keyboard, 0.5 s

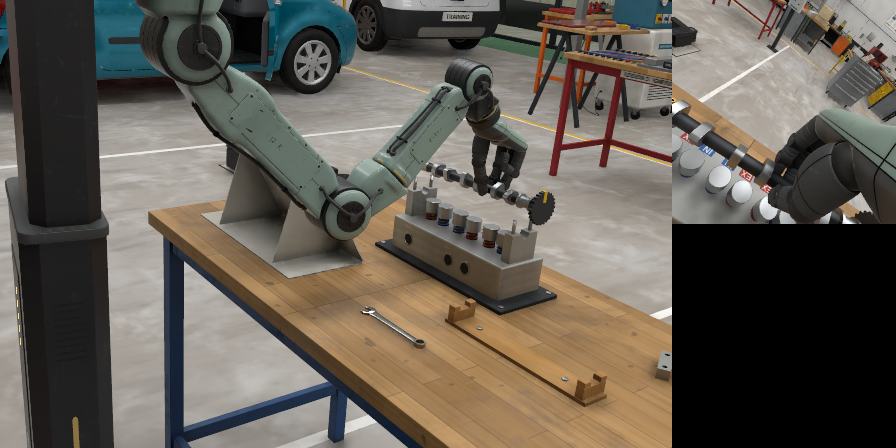R 349 480 1567, -2 100 2, 82 1 57, 11, tips 20 41 148, 31 71 150, 9 71 150, -13 52 67. Base. Camera 1549, 2 35 94, 100 -7 0

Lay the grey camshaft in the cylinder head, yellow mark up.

> f32 w2 x11
